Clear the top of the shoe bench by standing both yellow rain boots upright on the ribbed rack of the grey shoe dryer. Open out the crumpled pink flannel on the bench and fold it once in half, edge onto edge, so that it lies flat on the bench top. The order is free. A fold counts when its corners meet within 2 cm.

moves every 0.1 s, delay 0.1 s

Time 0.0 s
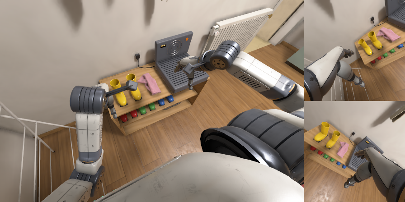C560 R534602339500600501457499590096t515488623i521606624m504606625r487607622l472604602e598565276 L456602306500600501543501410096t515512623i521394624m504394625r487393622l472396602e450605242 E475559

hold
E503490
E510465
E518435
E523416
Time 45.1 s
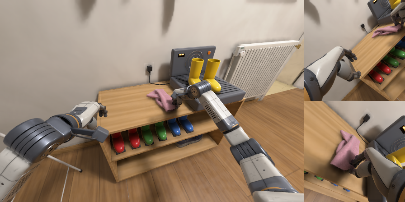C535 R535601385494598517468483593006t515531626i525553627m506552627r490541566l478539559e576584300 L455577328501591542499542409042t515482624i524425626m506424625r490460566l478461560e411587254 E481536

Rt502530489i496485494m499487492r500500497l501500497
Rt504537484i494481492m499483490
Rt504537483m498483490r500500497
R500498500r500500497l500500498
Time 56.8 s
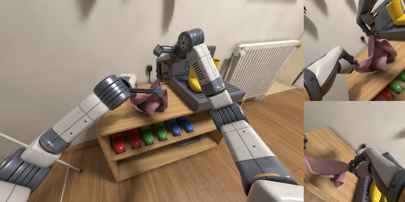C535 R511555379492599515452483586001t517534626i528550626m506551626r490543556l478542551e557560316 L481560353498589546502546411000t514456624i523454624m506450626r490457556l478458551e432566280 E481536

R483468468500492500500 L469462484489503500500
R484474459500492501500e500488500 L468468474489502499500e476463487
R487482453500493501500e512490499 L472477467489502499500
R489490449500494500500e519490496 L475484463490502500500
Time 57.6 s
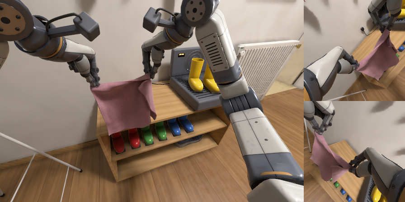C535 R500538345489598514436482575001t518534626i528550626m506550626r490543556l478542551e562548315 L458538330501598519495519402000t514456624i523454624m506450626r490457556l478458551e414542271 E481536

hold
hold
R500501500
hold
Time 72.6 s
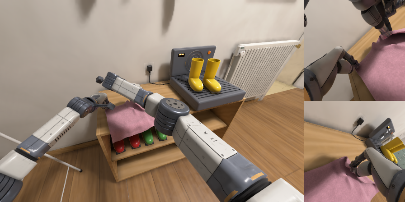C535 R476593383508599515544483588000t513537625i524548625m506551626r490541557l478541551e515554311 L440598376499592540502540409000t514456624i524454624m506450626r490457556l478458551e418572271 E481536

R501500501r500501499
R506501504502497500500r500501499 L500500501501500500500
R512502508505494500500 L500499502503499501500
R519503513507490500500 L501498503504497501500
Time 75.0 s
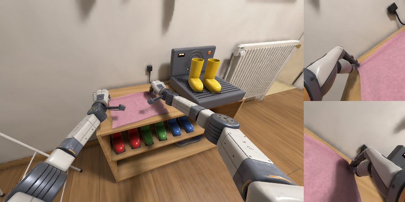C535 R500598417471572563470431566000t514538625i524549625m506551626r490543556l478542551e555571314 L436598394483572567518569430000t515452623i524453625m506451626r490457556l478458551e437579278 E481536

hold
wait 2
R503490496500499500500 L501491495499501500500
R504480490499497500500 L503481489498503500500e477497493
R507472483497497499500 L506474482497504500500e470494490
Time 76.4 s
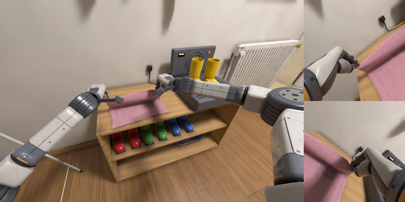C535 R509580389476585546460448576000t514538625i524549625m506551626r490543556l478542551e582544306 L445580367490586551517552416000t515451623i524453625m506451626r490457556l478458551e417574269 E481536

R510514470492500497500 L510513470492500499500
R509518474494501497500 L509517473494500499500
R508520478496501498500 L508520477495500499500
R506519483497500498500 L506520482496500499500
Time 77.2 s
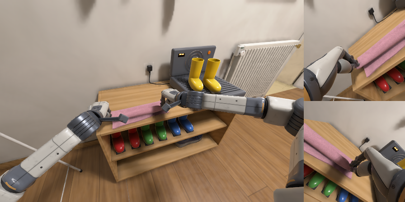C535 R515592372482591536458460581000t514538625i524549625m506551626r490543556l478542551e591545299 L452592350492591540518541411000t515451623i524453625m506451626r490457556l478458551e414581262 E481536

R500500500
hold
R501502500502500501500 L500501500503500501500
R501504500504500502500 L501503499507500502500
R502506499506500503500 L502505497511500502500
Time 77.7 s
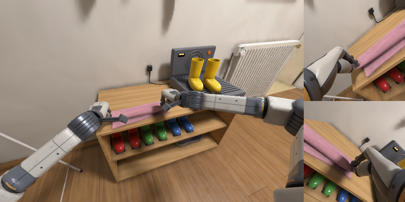C535 R515592372481591537458459581000t514538625i524549625m506551626r490543556l478542551e592546298 L452592350492591541518542411000t515451623i524453625m506451626r490457556l478458551e414581261 E481536

R503506499507500503500 L503506497514500502500e497512486
R504507499508500504500 L503507497515500503500
R503508499509500504500 L503508497516500503500
R503508499509500504500 L503508497516500503500
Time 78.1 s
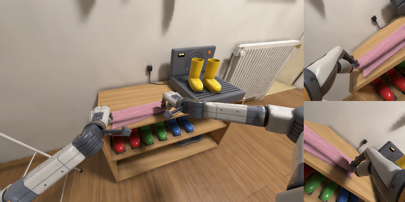C535 R516595372477586546461449576000t514538625i524549625m506551626r490543556l478542551e594550296 L452595349488581558516559421000t515451623i524453625m506451626r490457556l478458551e413587256 E481536

R503507500508500504500 L503507497516500503500
R503507500508500504500 L504507497516500503500
R503507500508500504500 L504507498515500503500
R502506500507500503500 L503506498512500502500
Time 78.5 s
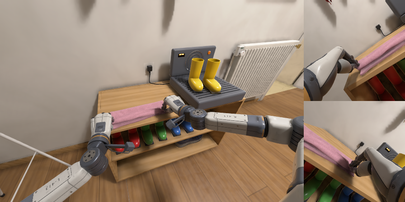C535 R517598372471578556464437569000t514538625i524549625m506551626r490543556l478542551e596556294 L454597349485564575513577437000t515451623i524453625m506451626r490457556l478458551e415595249 E481536

R502504500505500502500 L501504498509501502500
R501502500 L500502499
L500501500
hold
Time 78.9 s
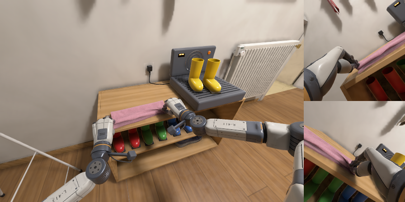C535 R518599373469572562467431564000t514538625i524549625m506551626r490543556l478542551e596559293 L454599348484553583510585447000t515450623i524453625m506451626r490457556l478458551e417598246 E481536

hold
R499493505503499501500 L498492504502499500500
R497485510505498503500 L497485508504498501500
R496481514505498503500 L496481511504497501500e502495511
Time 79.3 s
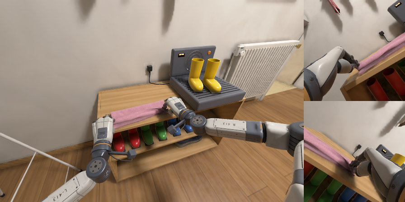C535 R518597374467570563467429562000t514538625i524549625m506551626r490543556l478542551e596559294 L454597350483552584510586449000t515450623i524453625m506451626r490457556l478458551e417598246 E481536

R495480516505498503500 L495481513504498501500e501493512
R494481519504498502500 L494482516503499501500e501493512
R494484521502499501500 L494485518502499500500e502493513
R494486521 L494487518
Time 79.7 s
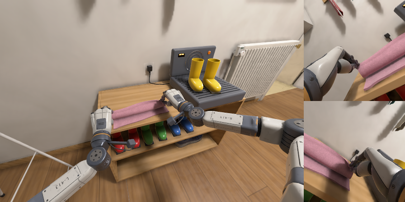C535 R515589382463565566468424557000t514538625i524549625m506551626r490543556l478542551e594559296 L452589356480547586510588454000t515450623i524453625m506451626r490457556l478458551e418596251 E481536

R494489517 L495490515
R497493510 L496494509
hold
hold
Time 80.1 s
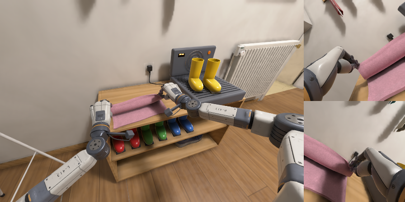C535 R513585387463565566468424557000t514538625i524549625m506551626r490543556l478542551e590558300 L450585361480547586511588454000t515450623i524453625m506451626r490457556l478458551e418593256 E481536

R500500500
hold
hold
hold
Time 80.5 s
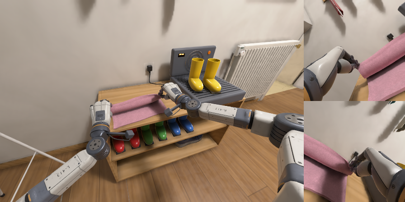C535 R513585387463565566468424556000t514538625i524549625m506551626r490543556l478542551e590558300 L450585361480547586511588454000t515450623i524453625m506451626r490457556l478458551e418593256 E481536

hold
hold
hold
hold
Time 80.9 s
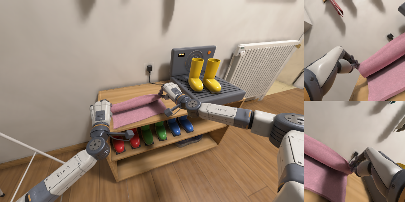C535 R513585387463565566468424556000t514538625i524549625m506551626r490543556l478542551e590558300 L450585361480547586511588454000t515450623i524453625m506451626r490457556l478458551e418593255 E481536

hold
hold
hold
R502506496e501500499 L501506496
R503512492e504502496 L503512491
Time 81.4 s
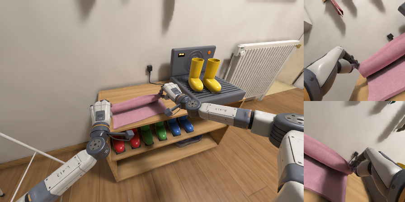C535 R513585387463565566468424556000t514538625i524549625m506551626r490543556l478542551e590558300 L450585361480547586511588454000t515450623i524453625m506451626r490457556l478458551e418593255 E481536

R504516489e504506495 L504515488
R504516489e505506494 L504515489
R504514489e504505495 L504515489499500500500
R504514489499500499500e504504495 L503514489
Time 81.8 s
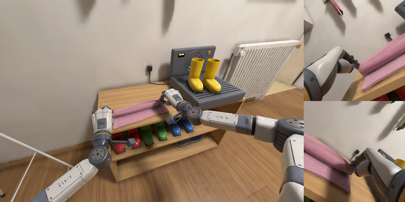C535 R514592383463565566468424556000t514538625i524549625m506551626r490543556l478542551e592560298 L452592356480547586511588454000t515450623i524453625m506451626r490457556l478458551e419596252 E481536

R504513489e504500496 L503512489498500500500
R503511490499500499500e504500496 L503511490
R504509491499500499500 L503510491498500500500
R503509492498500499500 L503509492
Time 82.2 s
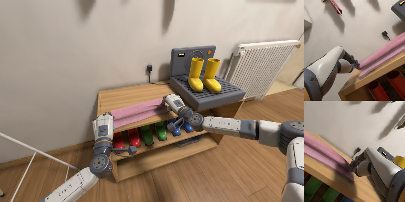C535 R516597378464566566467425557000t514538625i524549625m506551626r490543556l478542551e594560296 L453597352480549585511587452000t515450623i524453625m506451626r490457556l478458551e418598249 E481536

R502506495 L502506494499500499500
hold
hold
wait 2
R503500499t504530486i495486493m499486491r499500501 L502500499t503479489i495512494m499512492l500500501
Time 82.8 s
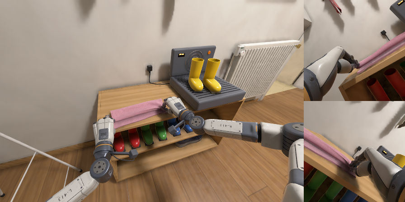C535 R517599376464567565467426559000t514538625i524549625m506551626r490543556l478542551e595561295 L454599350480550584512586451000t515450623i524453625m506451626r490457556l478458551e419599247 E481536

R505500498t502514494i499499499m500498496r500500503l501498503 L504500498t501496497i499500499m500499498r500502503l501502502
R504499498t501496499i500511501m500510499r500498508l501498506 L504499497t500514501i500487501m500491498r500501505l501502505
R502498498t500489500i498517501m500514500r500499506l501498507 L502498498t500519502i499483501m500487500r500502506l501502507
R501497498t500486500i499516499m500514500r500499503 L501498498t500524503i499484501m501483500
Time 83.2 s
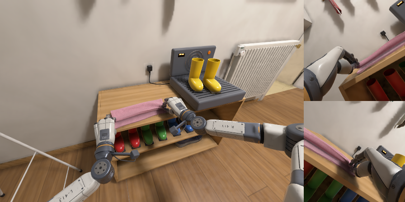C535 R518599376464567565467426558002t515538624i525555626m506557625r490541561l479540555e595560294 L455599349480550584512586451000t516450620i525447625m506447624r490459560l479460554e419600247 E481536

R500497497i499510499m500508500r500500502l500499503 L501497498t499523503m501486501r500500502
R500497497t500497500i500503499m500502500r500500502 L501497497t499509501m500495500r500500502l500500502
R500498498m500499500r500500502 L500497497t499502500r500500502
R501498498r500500502 L500498497m500502500r500500502
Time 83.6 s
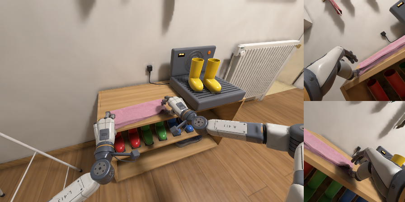C535 R519597374464567565467426558026t515527624i524567625m506567625r490541564l479539559e596560293 L456597348480550584512586451026t515474624i524434626m507432625r490459564l479461559e419600247 E481536

R501498497 L501498498r500500502
R501498498 Lt500499500m500501500
hold
hold
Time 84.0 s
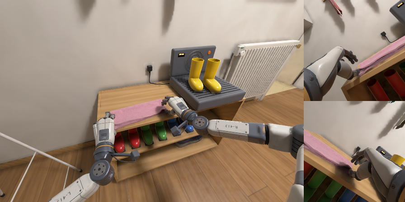C535 R519597374464567565467426559024t515527624i524567625m506567625r490541566l479539559e597559292 L456597347480550584512586451024t515473624i524434626m506434625r490459566l479461560e419600246 E481536

hold
R504499496 L501499494
R509499492 L503498488
R512498490499500500500 L503498486498500500500
R512496490498500500500 L502496486496500500500
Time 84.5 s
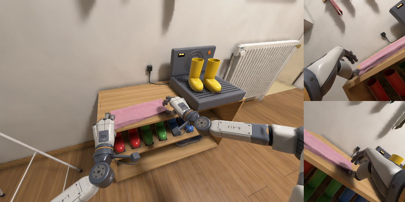C535 R521596372464567565467426558024t515527624i524567625m506567625r490541566l479539559e599559290 L456596345480550584512586451024t515473624i524434626m506434625r490459566l479461560e418600245 E481536

R511492490496500498500 L501491487492501498500e492492500
R509489490494500497500 L501488489488502497500
R507489491495500497500 L501488491488502498500
R505491493496500498500 L501491493490501499500
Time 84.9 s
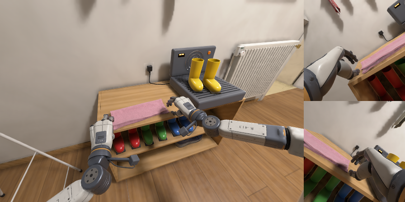C535 R526593368466572561465430562024t515527624i524567625m506567625r490541566l479539559e603556285 L457593339483560578513580442024t515473624i524434626m506434625r490459566l479461560e415598244 E481536

R502495496 L501495497494501499500
L501498499
hold
hold
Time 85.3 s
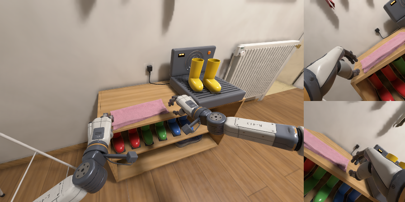C535 R527591365467574558464433565024t515527624i524567625m506567625r490541566l479539559e604554282 L458591337485567572513574434024t515473624i524434626m506434625r490459566l479461560e414596246 E481536

L499501503497500499500t500503500i500497499m500497500
L499501506492500499500
L500501509488500498500
L500502511485501497500i500499500
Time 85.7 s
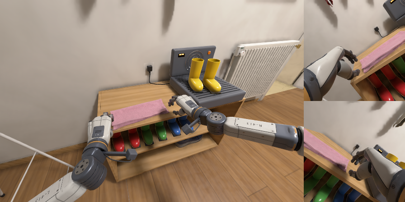C535 R527591365467574559464433565024t515527624i524567625m506567625r490541566l479539559e604554282 L458592338486571569514570430028t515475624i524432625m506432625r490459566l479461560e414595248 E481536

L500502512483501497500
L500502512482501498500
L501502512482501497500e505483523
L500502512483501497500
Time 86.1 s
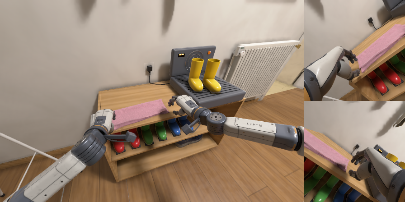C535 R527591365467574559464433565024t515527624i524567625m506567625r490541566l479539559e604554282 L458593342490586549515550415030t515475624i524431625m506431625r490459566l479461560e416590257 E481536

L500502512483501497500
L500503511484501497500
L500506509489500498500
L500510506494500499500
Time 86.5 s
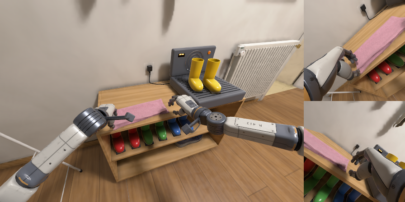C535 R527591365467574558464433565024t515527624i524567625m506567625r490541566l479539559e604554282 L458595346496596526516526405030t515475624i524431625m506431625r490459566l479461560e419583266 E481536

L499512504
L499511503499500500500
L499507502
hold
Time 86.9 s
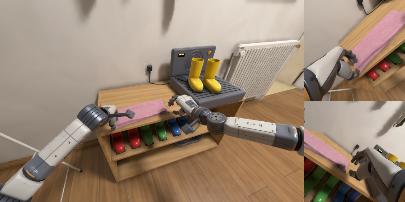C535 R527591365467574559464433565024t515527624i524567625m506567625r490541566l479539559e604554282 L458599348496598520516520403030t515475624i524431625m506431625r490459566l479461560e421583267 E481536

hold
hold
L499500503
L499500506
L499500508
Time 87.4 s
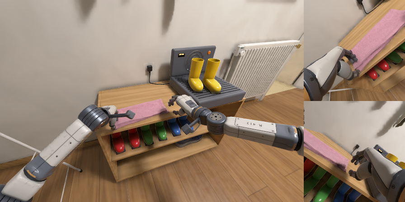C535 R527591365467574559464433565024t515527624i524567625m506567625r490541566l479539559e604554282 L458600349496598520516520403030t515475624i524431625m506431625r490459566l479461560e421583267 E481536

L498500508
hold
hold
hold
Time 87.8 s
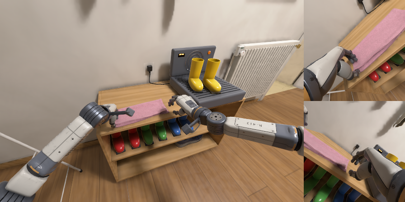C535 R527591365467574558464433565024t515527624i524567625m506567625r490541566l479539559e604554282 L457600352496598520516520403030t515475624i524431625m506431625r490459566l479461560e422582268 E481536

L500498500504500500500
L499496500508500501500
L499496502512500502500
L498497503515500503500
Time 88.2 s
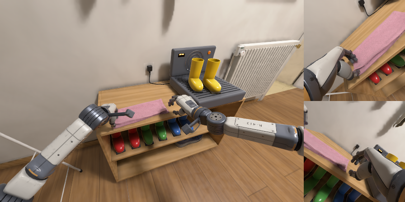C535 R527591365467574559464433565024t515527624i524567625m506567625r490541566l479539559e604554282 L457599352496597526516526405030t515475624i524431625m506431625r490459566l479461560e421583267 E481536

L499498503514500502500
L499499502510500501500
L500500502
hold
